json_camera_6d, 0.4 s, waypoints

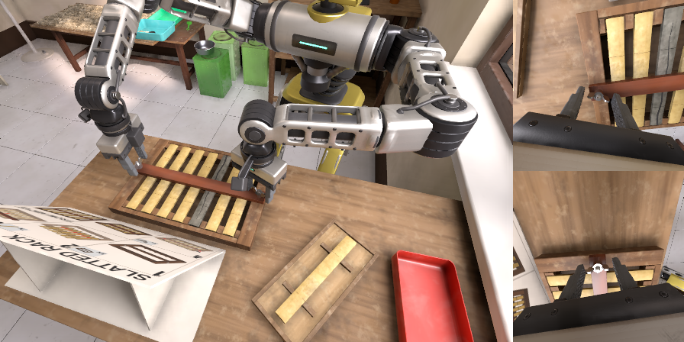R -313 -21 667, 2 63 77, 14 -77 63, 50. L 6 48 601, 1 63 78, -79 -47 40, 50. Base. Camera 553, -2 -63 -77
{"right": {"position": [-0.313, -0.021, 0.667], "rotation": [-0.990, -0.097, 0.099, 0.137, -0.768, 0.626], "gripper": 0.050}, "left": {"position": [0.006, 0.048, 0.601], "rotation": [-0.612, 0.620, -0.492, -0.791, -0.467, 0.395], "gripper": 0.050}, "base": [0.000, 0.000, 0.000]}

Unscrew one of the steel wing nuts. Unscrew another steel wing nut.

{"right": {"position": [-0.313, -0.022, 0.666], "rotation": [-0.986, -0.118, 0.116, 0.165, -0.764, 0.624], "gripper": 0.050}, "left": {"position": [0.006, 0.048, 0.601], "rotation": [-0.637, 0.604, -0.479, -0.771, -0.487, 0.411], "gripper": 0.050}, "base": [0.000, 0.000, 0.000]}
